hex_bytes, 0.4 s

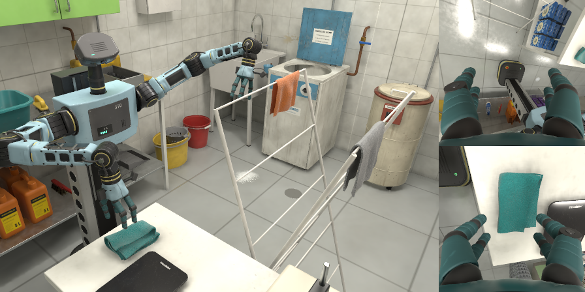R -304 742 878, 11 99 -9, 75 -14 -64, 79, tips 18 -48 131, 19 47 131, -19 47 131, -19 -47 131. L 108 546 1483, -19 94 -28, -40 -33 -85, 112, tips 19 66 131, 19 -66 131, -19 -66 131, -19 66 131. Camera 1701, 1 48 88, 100 -2 0

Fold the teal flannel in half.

7588B88EFA6E8027E0463800800800800800800800800800800800800800800800800800800000800800800800800800800800800800800800
